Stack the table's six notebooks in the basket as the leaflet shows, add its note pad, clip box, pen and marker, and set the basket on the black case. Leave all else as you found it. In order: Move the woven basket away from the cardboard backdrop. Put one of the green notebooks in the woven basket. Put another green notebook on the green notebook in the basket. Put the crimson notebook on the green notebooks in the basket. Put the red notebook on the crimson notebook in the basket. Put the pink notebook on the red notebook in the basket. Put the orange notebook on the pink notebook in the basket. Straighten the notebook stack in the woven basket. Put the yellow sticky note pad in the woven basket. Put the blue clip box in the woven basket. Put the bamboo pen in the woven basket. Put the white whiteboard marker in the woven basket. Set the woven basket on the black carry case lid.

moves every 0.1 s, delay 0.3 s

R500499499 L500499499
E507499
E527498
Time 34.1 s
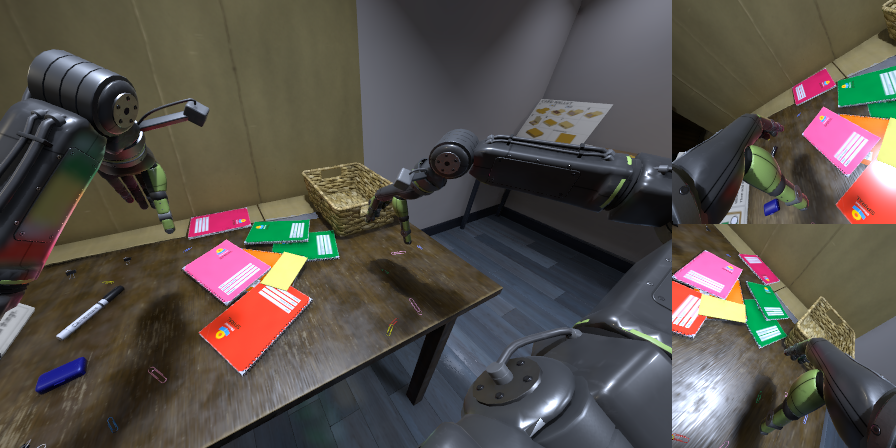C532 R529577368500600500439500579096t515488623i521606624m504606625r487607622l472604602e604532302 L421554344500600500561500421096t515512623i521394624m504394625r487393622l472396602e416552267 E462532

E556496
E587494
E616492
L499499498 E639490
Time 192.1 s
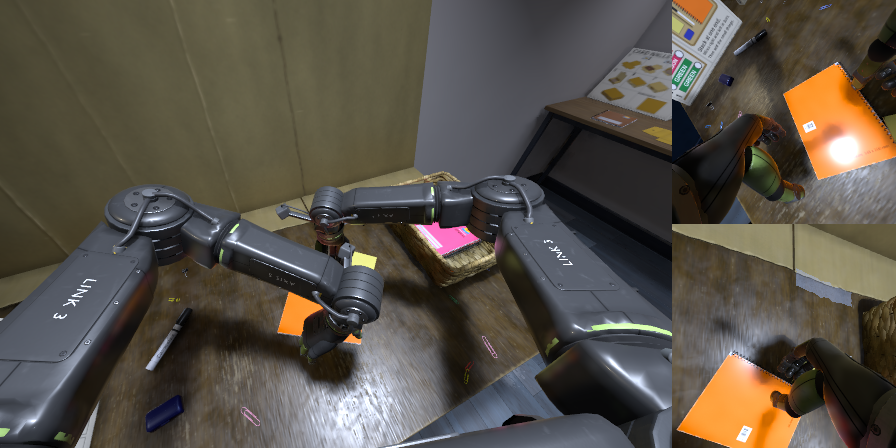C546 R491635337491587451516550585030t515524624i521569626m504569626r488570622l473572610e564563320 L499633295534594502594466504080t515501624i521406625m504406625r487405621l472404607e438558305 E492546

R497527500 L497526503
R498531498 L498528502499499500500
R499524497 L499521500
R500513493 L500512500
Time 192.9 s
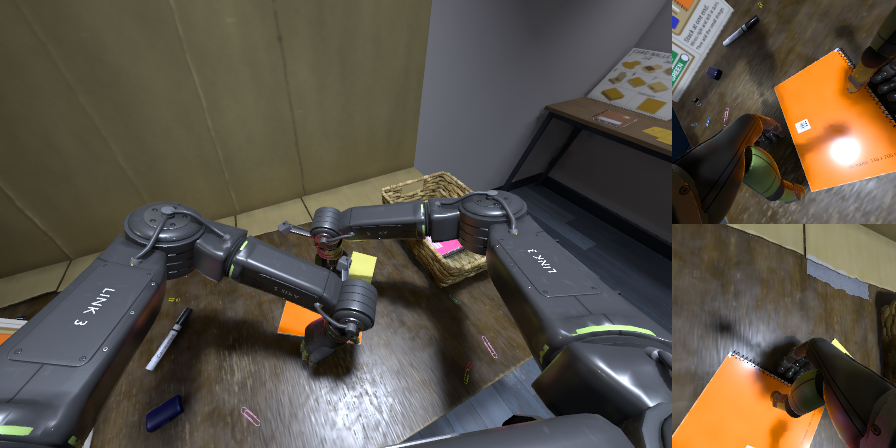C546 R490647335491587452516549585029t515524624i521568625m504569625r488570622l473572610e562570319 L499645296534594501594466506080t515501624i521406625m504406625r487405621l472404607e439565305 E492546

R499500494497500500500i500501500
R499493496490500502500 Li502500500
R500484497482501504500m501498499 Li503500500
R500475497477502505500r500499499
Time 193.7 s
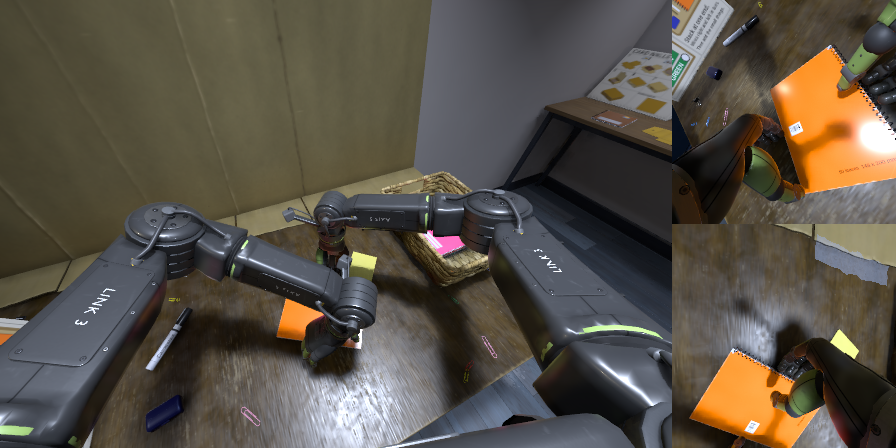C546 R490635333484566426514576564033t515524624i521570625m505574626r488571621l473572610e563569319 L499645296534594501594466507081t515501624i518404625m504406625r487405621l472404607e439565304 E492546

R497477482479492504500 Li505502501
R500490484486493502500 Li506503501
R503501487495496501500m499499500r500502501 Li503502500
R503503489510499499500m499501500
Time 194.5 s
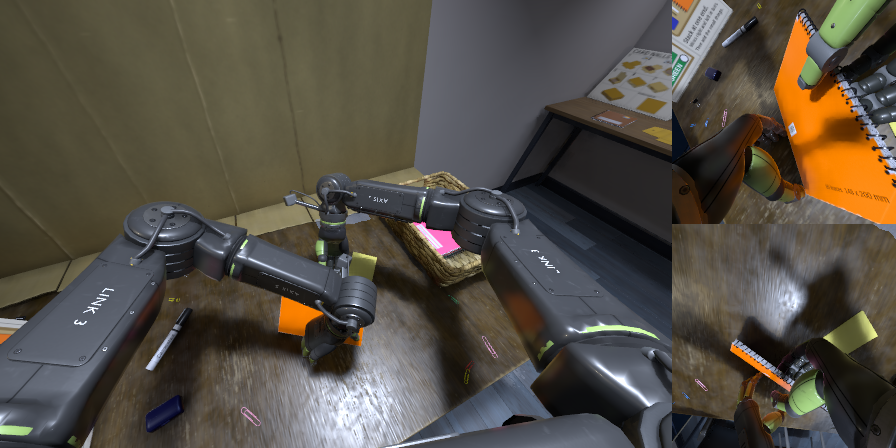C546 R491626323491552415506586551029t515524624i521569625m504567625r488570622l473572610e563568319 L499645297534594501594466506079t515501624i524407626m504406625r487405621l472404607e439565304 E492546

hold
R499500499m500501500
R499499499
hold
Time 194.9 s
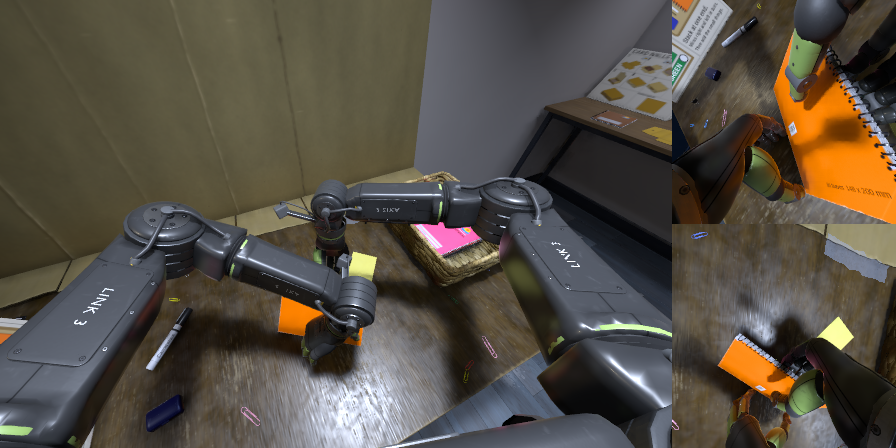C546 R491627322491571430509570571030t515524624i521569625m504569626r488570622l473572610e567564319 L499645297534594502594466506080t515501624i522406625m504406625r487405621l472404607e439565305 E492546

Ri500501500
hold
R499499498
Ri500499500
hold
L500499499
hold
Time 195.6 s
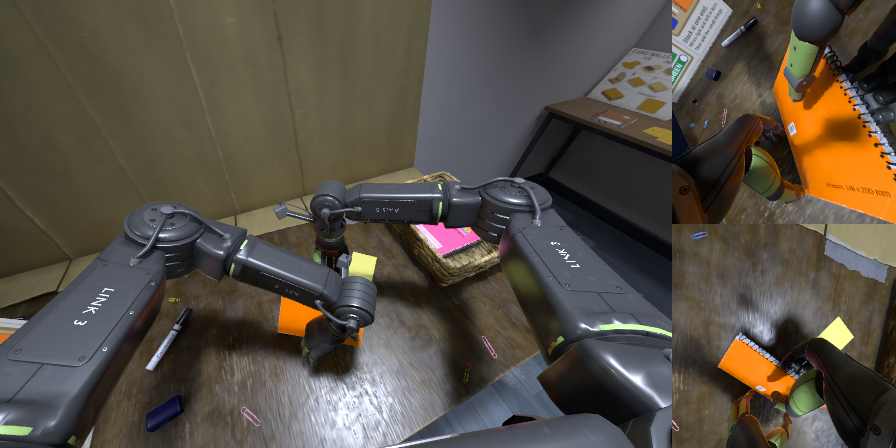C546 R490627321491571430509571570031t515524624i521570625m504570626r488570622l473572610e567564319 L499645297534594501594466506080t515501624i521406625m504406625r487405621l472404607e439565304 E492546

Rt500504500i500495500m500494500r500495500l500495500
hold
Rt500504500i500500499m500494500r500495500l500495500
Rt500504500i500503500m500494500r500495500l500495500
Rt500504500i500503500m500499499r500495500l500494500
Rt500504500r500495500l500494500
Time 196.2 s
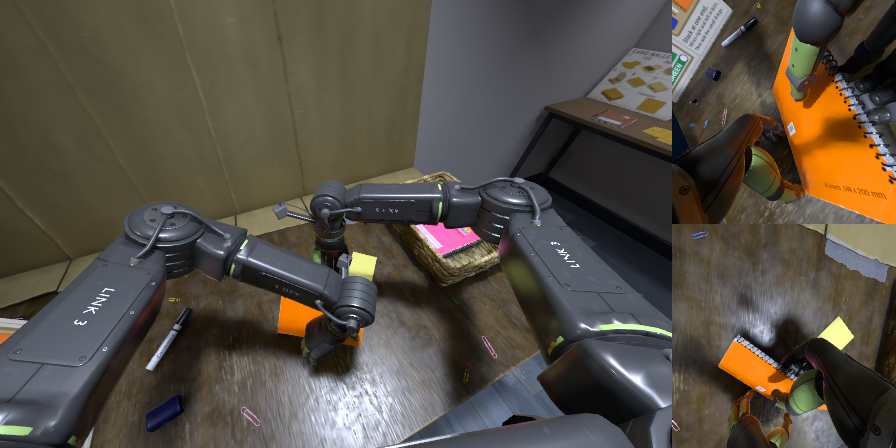C546 R490627321491571430509571570023t515528624i521566625m504565626r488565622l473567610e567564319 L499645297534594501594466506080t515501624i521406625m504406625r487405621l472404607e439565304 E492546

Rt500504500r500495500l500494500
Rt500504500r500500499l500494500
Rt500504500r500501500l500494500
Rt500504500l500495500
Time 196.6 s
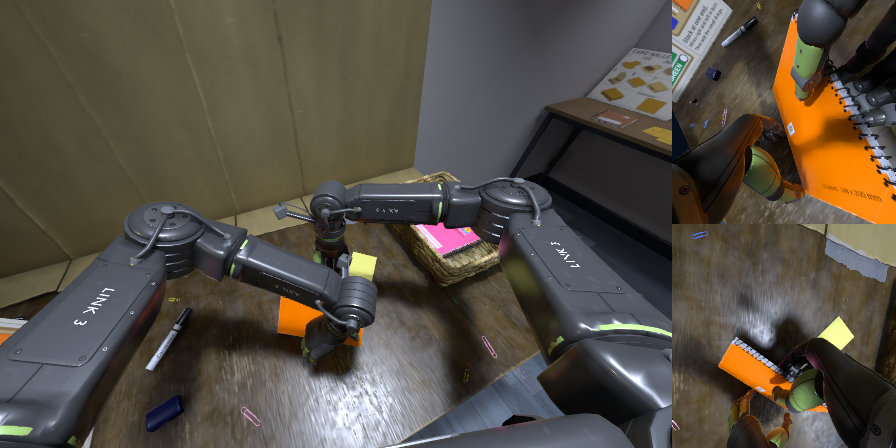C546 R490627321491571430509571570019t515532624i521569625m504563625r488559622l473560610e567564319 L499645297534594501594466506080t515501624i521406625m504406625r487405621l472404607e439565304 E492546

Rt500504500l500499499
Rt500504500
Rt500500499r500501500l500506500
Rt501510496i500494499m501498500l500508500
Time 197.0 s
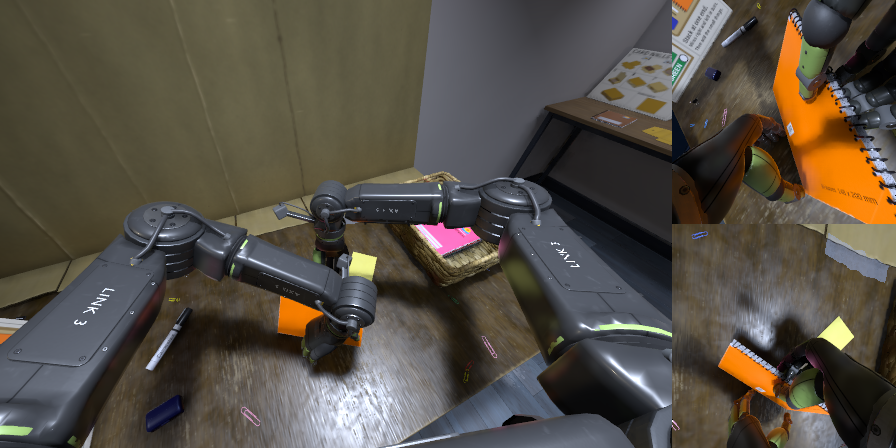C546 R490627321491571430509571570014t515537624i521569625m504564625r488560622l472555610e567564319 L499645297534594501594466506080t515501624i521406625m504406625r487405621l472404607e439565304 E492546

Rt502521491i499487497m501494498r500498499l500505500
Rt503527487i499484495m501492497r500496498
Rt503522489m500492497r501494498l500499500
Rm500491497
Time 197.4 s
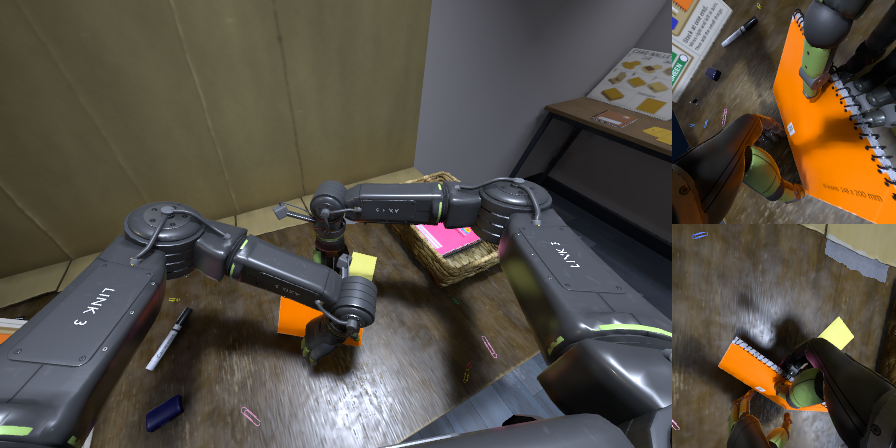C546 R490627321491571430509571570004t516544622i521564624m504563625r487562622l472562609e567564319 L499645297534594501594466506080t515501624i521406625m504406625r487405621l472404607e439565305 E492546

R500498499t502520490
Rr500495498
Rt502521489
hold
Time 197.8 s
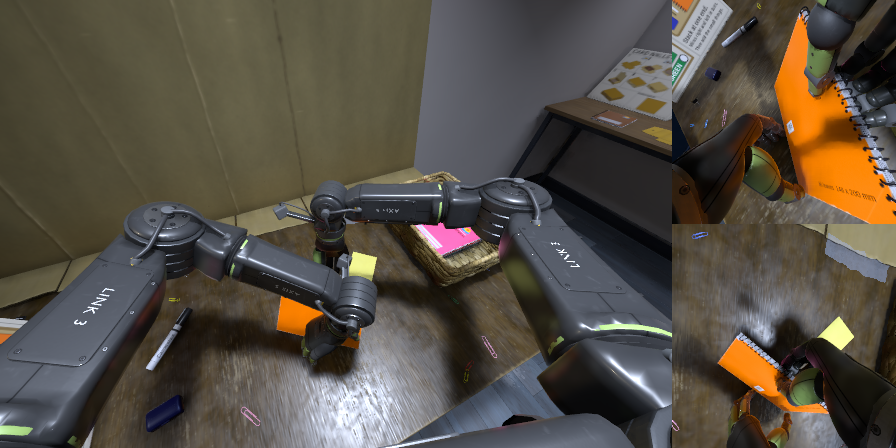C546 R491627321491571430509571570002t516545622i520563624m504562625r488561622l473561609e567564319 L499645297534594501594466506080t515501624i521406625m504406625r487405621l472404607e439565305 E492546

Li500500501
R501491499500501500500 L499492495
R503475500500502500500 L498478486
R512459505499508500500 L487465487500500499500
R526449511498517501500i500487496r500499500l500499500 L470459498500500498500i500500499
R537445515498524502500 L455459511500500496500
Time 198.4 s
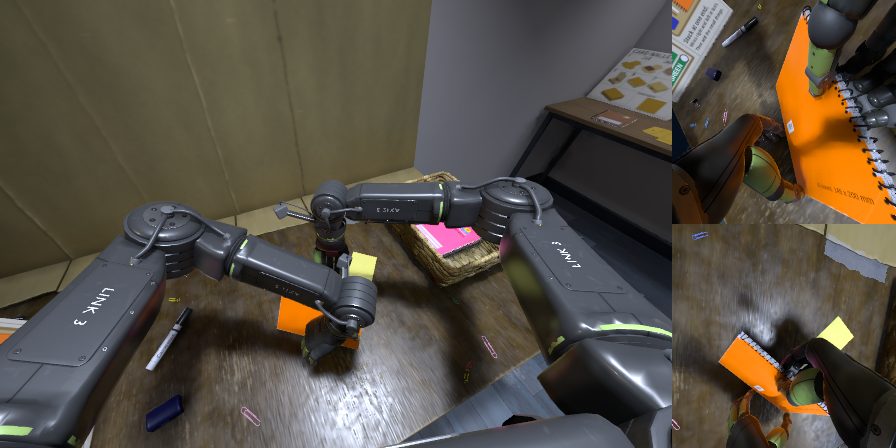C546 R491623321490571430509571570002t517546622i520564624m504561625r488558621l473561609e568562319 L499641295534594501594466506080t515501624i521405626m504406625r487405621l472404607e438563305 E492546

R541444517498527503500 L447464522501500495500
R543445518498528503500e543476480 L444469527501500495500
R545446519498530503500e541477477 L442470528500500495500
R550453521498533504500e542484472 L441470524500500495500
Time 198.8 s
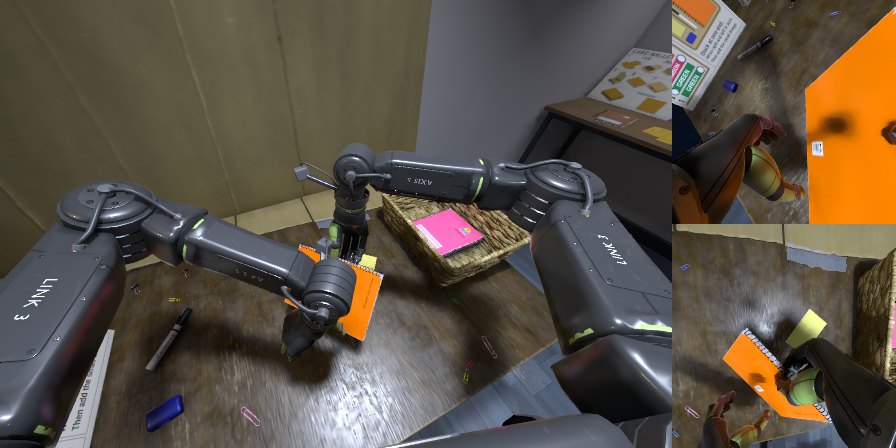C546 R504601328466569436529573563002t517546621i520564624m504561625r487559621l473560609e585552315 L482625299539592502592461506080t515501624i521406625m504406625r487405621l472404607e416551300 E492546

R556467522498536505500e543493467 L439470518501500496500
R561481523499539505500t500520490m500492496r500498499e543500463 L438469510501500496500
R562490523501541505500e539503461 L438469501500500495500
R561497523502541505500e534505461 L437471493500500495500
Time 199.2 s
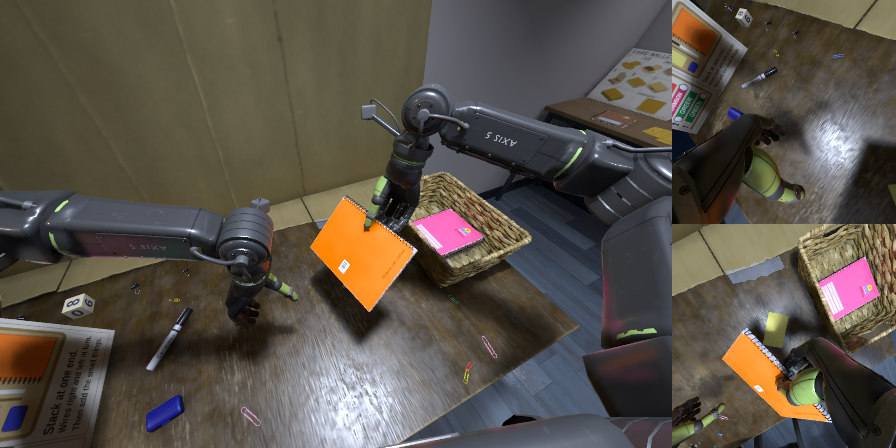C546 R525581338436564459550576541001t517546621i520564624m504561625r487559621l473560609e604545302 L457611309546589503589454505080t515501624i521406625m504406625r487405621l472404607e389543282 E492546

R561501522502541505500 L436473486500500495500
R559501522503541505500 L437472484501500495500
R558504523504542504500 L439474484501500496500
R556510524504541503500 L446475487500500496500
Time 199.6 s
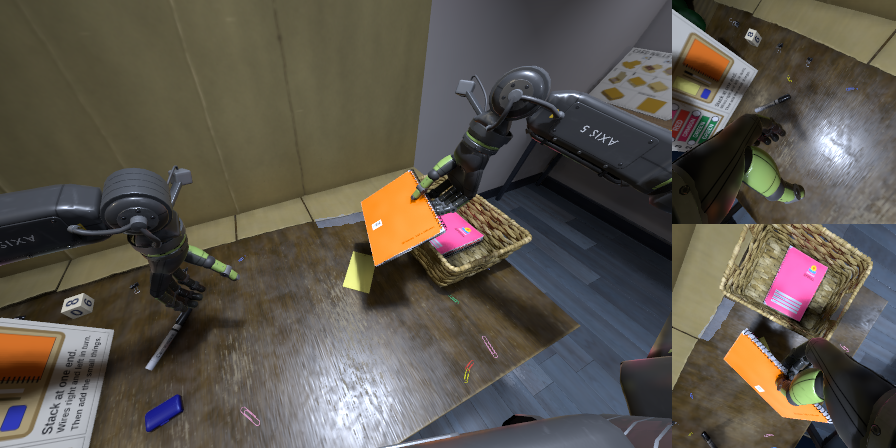C546 R551579351419559506559580508001t517546622i520564624m503561624r487558621l473560609e619547286 L430599308553585503585447505080t515501624i521406625m504406625r487405621l472404607e371543255 E492546

R553519524504539502500 L457480490500500497500
R546524521504534501500t499520490i500486496r501499500 L472487494500500498500
R536523516504528501500 L487493498
R523517510503518501500
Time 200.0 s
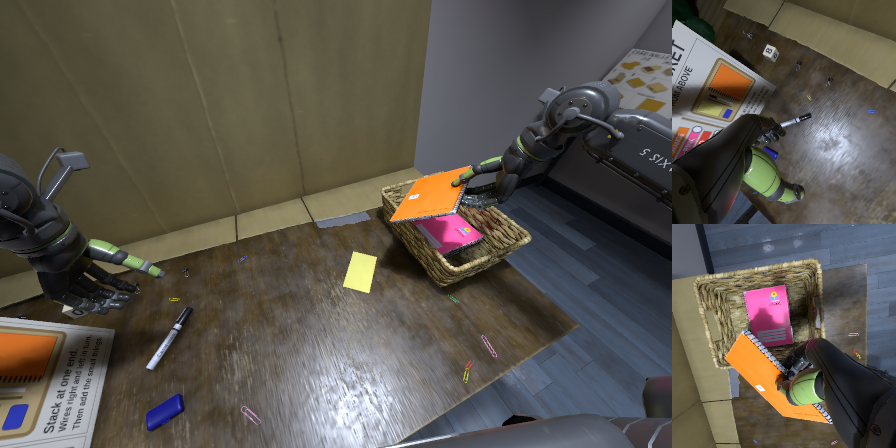C546 R573582362432553550552583482001t517546622i520564624m503561624r487558621l473560609e625550276 L409589303558581504581442505080t515501624i521406625m504406625r487405621l472404607e366547234 E492546

R510508504501508500500
L501500499
hold
hold
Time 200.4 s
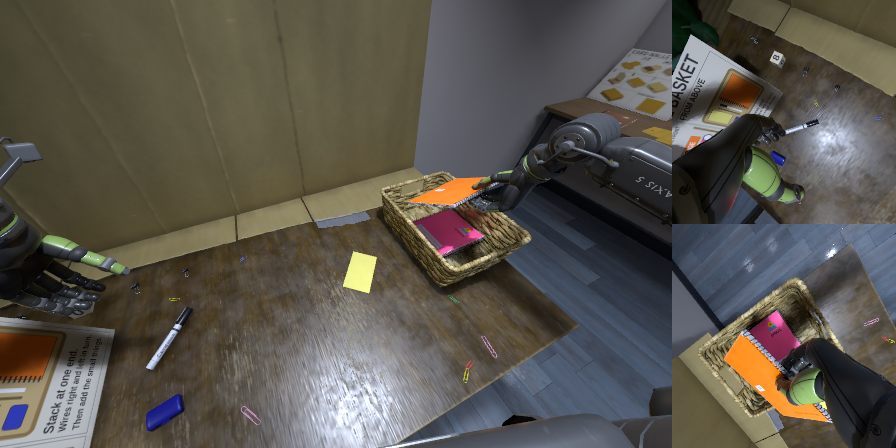C546 R587591369453550573542585469001t516546622i521564625m503561624r488559621l473560609e626552273 L404587302559581504580441505080t515501624i521406625m504406625r487405621l472404607e365547232 E492546

hold
R502512499500505501500
R505526500500510502500
R505537500500509502500t499521489i500485494m501491496r500499500l500499500
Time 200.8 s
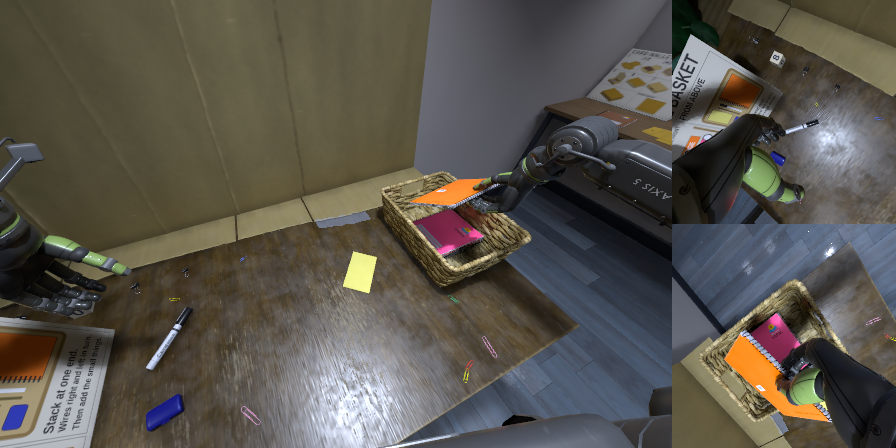C546 R587591369453550573542585468001t516546622i521564625m503561624r488559621l473560609e626552273 L404587302559581504581441505080t515501624i521406625m504406625r487405621l472404607e365547232 E492546

R503539500500505501500
R501541499500502500500e499504503
R501539499i500486495
R500532498
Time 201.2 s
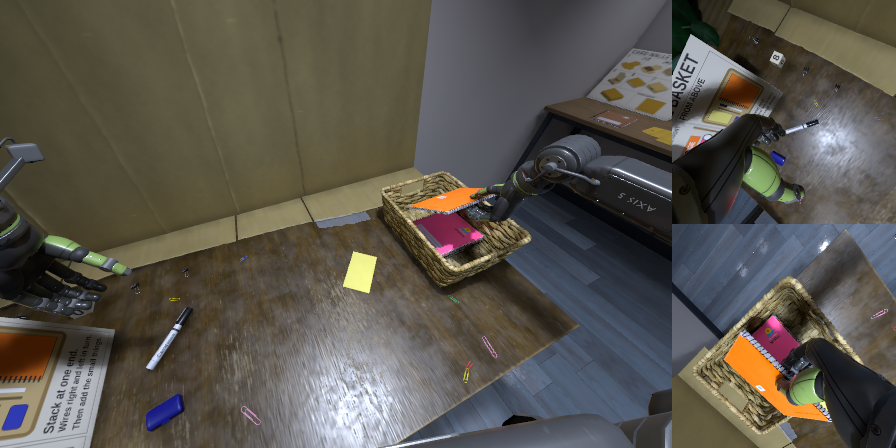C546 R589606370461550577536586463001t516545622i521563624m504561624r488559621l473560609e626555273 L404587302559581504581441505080t515501624i521406625m504406625r487405621l472404607e365547232 E492546

R500523498
R500510498
R500502498
hold
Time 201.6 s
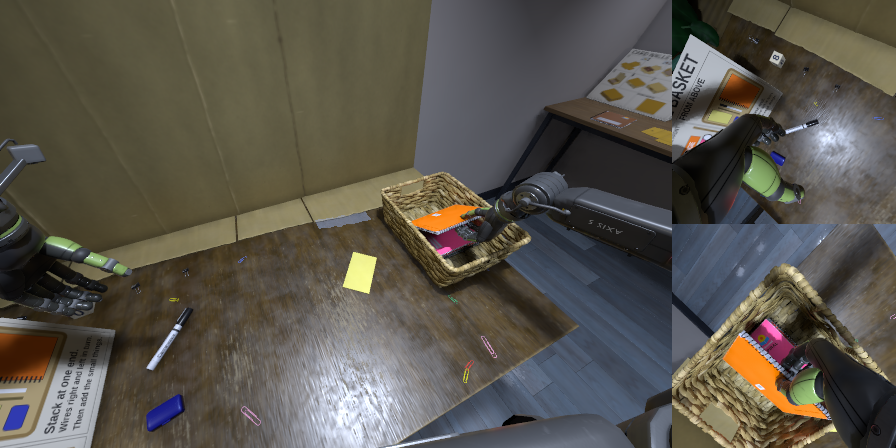C546 R589621370461550578536586464001t516545622i522563624m504561624r488559621l473559609e625557275 L404588302559581504581441505080t515501624i521406625m504406625r487405621l472404607e365547232 E492546

hold
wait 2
R500499500
hold
hold
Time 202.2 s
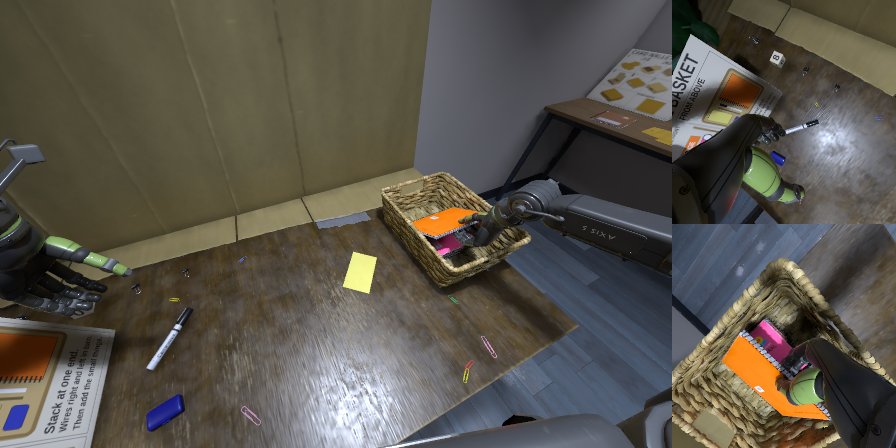C546 R589622370461550578536586463001t516545622i522563624m504561624r488559621l473559609e625557275 L404588302559581504581441505080t515501624i521406625m504406625r487405621l472404607e365547232 E492546

hold
Rt499511495i499493498m500495498r500499500
Rt500499500i500499500m500499500r500499500
R500499498t500498500i500502500m500502500r500502500l500502500
Rt500496500i501504500m500504500r500504500l500505500
R500499499t499489501i500506500m500506500r500508500l500508500
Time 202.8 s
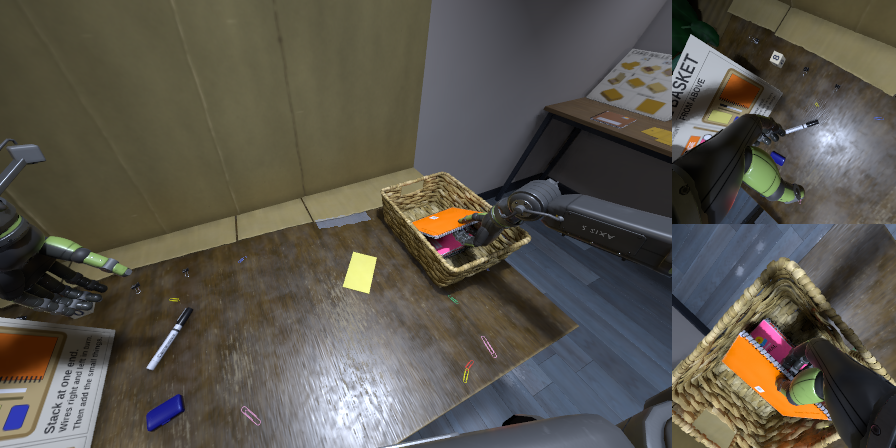C546 R589622370461550578536586463003t516544622i521564625m504561625r488559622l473559609e625557275 L404588302559581504581441505080t515501624i521406625m504406625r487405621l472404607e365547232 E492546

Rt499487501i500507500m500506500l500507500
Rt499489501i499506500
Rt499493501i499505500m500501500
R500500499497502500500i500501501
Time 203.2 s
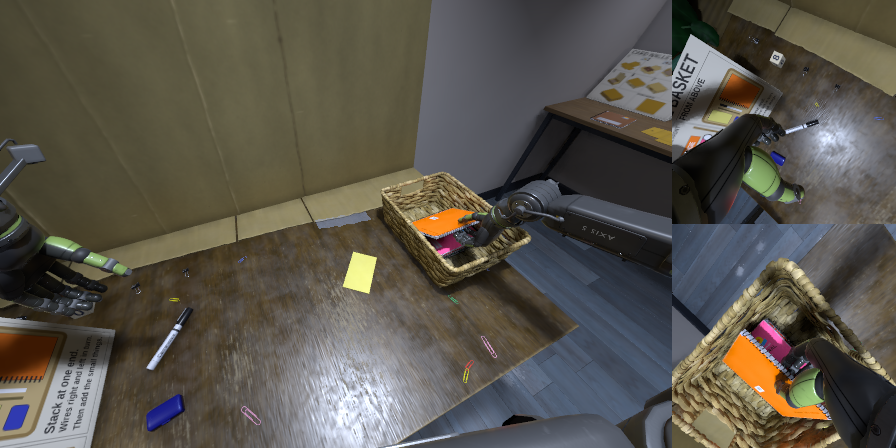C546 R589622370461550578536586463016t516537623i522569625m504566625r488564622l473566609e625557275 L404588302559581504581441505080t515501624i521406625m504406625r487405621l472404607e365547232 E492546

R501503498491506501500i500496501
R501505497486509501500i500492500
R501507497483509501500m501499500
R501510497483508500500
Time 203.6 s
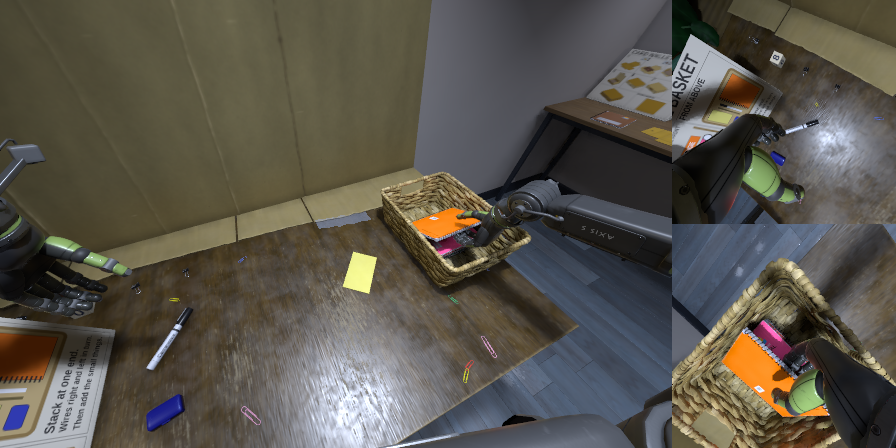C546 R589623370463552577535584460029t515528624i521575625m504569625r488567622l473568609e624558277 L404588302559581504581441505080t515501624i521406625m504406625r487405621l472404607e365547232 E492546

R502514496483505497500i500498500m500498500
R503517492483502494500
R504516489485500494500
R506514486487500494500
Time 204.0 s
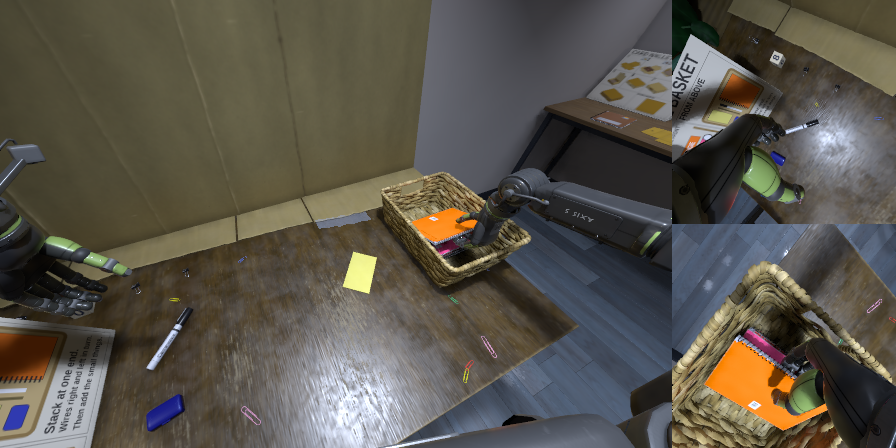C546 R590627368471570566529572437025t515527624i521567625m505568625r488567622l473569609e619559286 L404588302559581504581441505080t515501624i521406625m504406625r487405621l472404607e365547232 E492546

R507511484490500495500e495499507
R505501488493500497500
R503485494
R500471500
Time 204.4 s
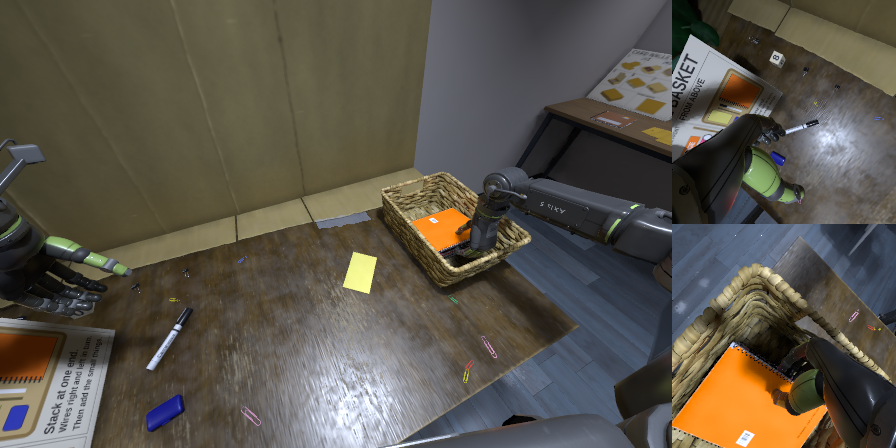C546 R593636362479585548534553422024t515527624i521566625m504567625r488567622l473569609e615560291 L404588301559581504581441505080t515501624i521406625m504406625r487405621l472404607e365547232 E492546

R498459504
R496452508
R495449511
R496461509
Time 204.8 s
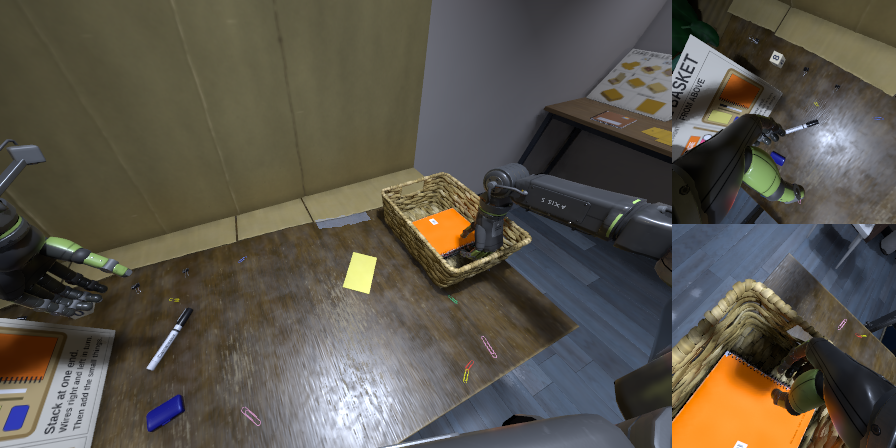C546 R593628361480587546535550421024t515527624i521566625m504567625r488567622l473569609e616556291 L404588301559581504581441505080t515501624i521406625m504406625r487405621l472404607e365547232 E492546

R498481504
hold
R500499499
hold
